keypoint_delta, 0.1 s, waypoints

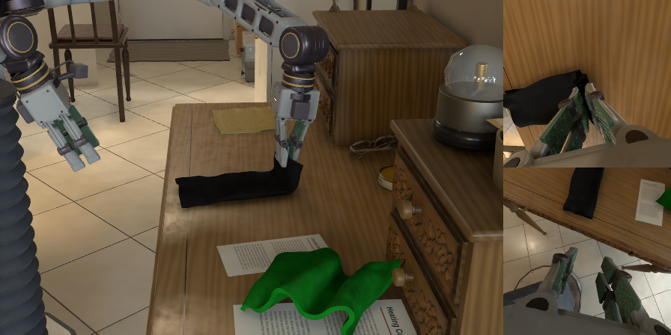R -298 478 1149, 40 90 18, 21 10 -97, 44. L 74 561 1325, -13 99 -4, 96 13 23, 7. Camera 627, 0 41 91, 100 0 0

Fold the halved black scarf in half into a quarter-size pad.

R500500500500500500500500500 L472480490492500499500500501
